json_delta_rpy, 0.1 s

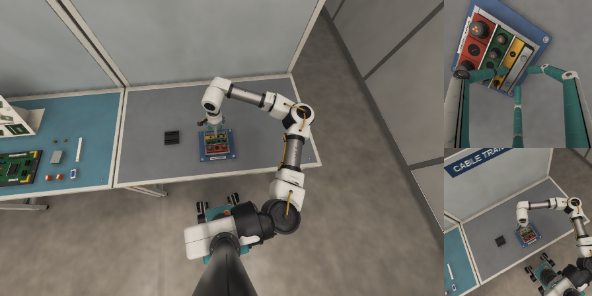R 536 -82 82, 3 -1 -100, 99 -13 3, 42, tips 0 -28 199, 24 13 199, -24 13 200. Base. Camera 96 -19 944, 35 -8 -93, -23 -97 0

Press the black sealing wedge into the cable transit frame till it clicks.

{"arm": {"position": {"x": -2.8, "y": 1.0, "z": -0.2}, "rotation": {"roll": 0.2, "pitch": 0.6, "yaw": 0.0}, "grip": 0.22, "thumb": {"thumb_x": 0.0, "thumb_y": 1.9, "thumb_z": 0.0}, "index": {"index_x": -3.0, "index_y": -0.9, "index_z": -0.1}, "middle": {"middle_x": 3.1, "middle_y": -0.9, "middle_z": -0.1}}}
